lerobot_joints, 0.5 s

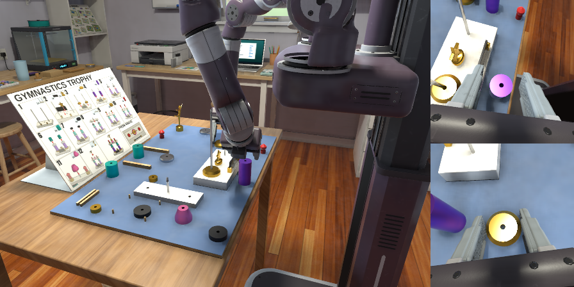R joints 26 77 23 75 51 48 6, 363 -194 29, -12 69 -71, 99 17 0, 50. L joints 1 33 78 93 115 51 -31, 219 33 104, 6 -71 -71, -100 -8 0, 54. Torso joints 807. Base. Camera 40 790 471, 30 -86 -40, -94 -33 0
{"right_j1.pos": 26.0, "right_j2.pos": 76.8, "right_j3.pos": 23.2, "right_j4.pos": 74.8, "right_j5.pos": 50.6, "right_j6.pos": 48.0, "right_j7.pos": 5.6, "right_grip.pos": 54, "left_j1.pos": 1.0, "left_j2.pos": 32.7, "left_j3.pos": 78.5, "left_j4.pos": 92.5, "left_j5.pos": 114.8, "left_j6.pos": 51.2, "left_j7.pos": -31.2, "left_grip.pos": 58, "t1.pos": 806.6, "forward.pos": 0.0, "left.pos": 0.0, "turn_left.pos": 0.0}

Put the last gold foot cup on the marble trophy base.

{"right_j1.pos": 25.9, "right_j2.pos": 75.2, "right_j3.pos": 23.4, "right_j4.pos": 76.1, "right_j5.pos": 50.5, "right_j6.pos": 48.1, "right_j7.pos": 5.7, "right_grip.pos": 43, "left_j1.pos": 1.1, "left_j2.pos": 32.7, "left_j3.pos": 78.5, "left_j4.pos": 92.5, "left_j5.pos": 114.8, "left_j6.pos": 51.2, "left_j7.pos": -31.3, "left_grip.pos": 58, "t1.pos": 806.7, "forward.pos": 0.0, "left.pos": 0.1, "turn_left.pos": 0.0}
